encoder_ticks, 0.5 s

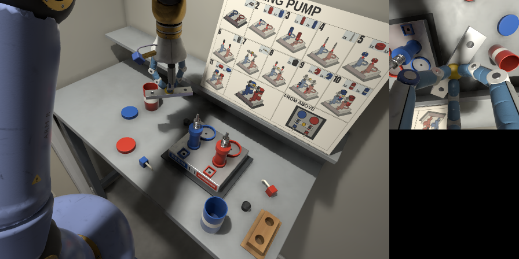R joints -6 22 6 88 -2 70 -33, 526 90 204, 0 0 -100, 69 72 0, 14, tips 0 -14 144, 14 7 145, -14 7 144. Torso joints 530. Base. Camera 105 -231 589, 61 32 -73, 54 -84 8
1980,2294,2121,3051,2022,2849,1669,14,0,-14,144,14,7,145,-14,7,144,530,0,0,2048

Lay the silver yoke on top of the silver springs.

1997,2262,2083,3055,2036,2879,1776,0,0,0,136,-7,-5,131,7,-4,130,530,0,0,2048
